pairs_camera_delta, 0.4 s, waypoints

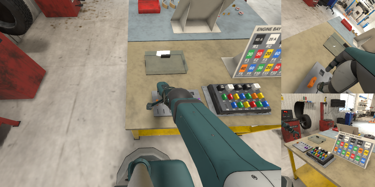R 96 18 569, 0 47 88, -3 -88 47, 19, tips 15 23 125, 15 72 126, 6 43 74. Base. Head 88 62. Camera 613, 0 -47 -88

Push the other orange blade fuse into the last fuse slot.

position x=+1 y=+0 z=+0 rotation rx=+0.0 ry=-0.1 rz=+0.0 thumb thumb_x=+0 thumb_y=+0 thumb_z=+0 index index_x=+0 index_y=+0 index_z=-1 middle middle_x=+0 middle_y=+0 middle_z=+0 | base forward=-5 left=+0 turn_left=-0.1
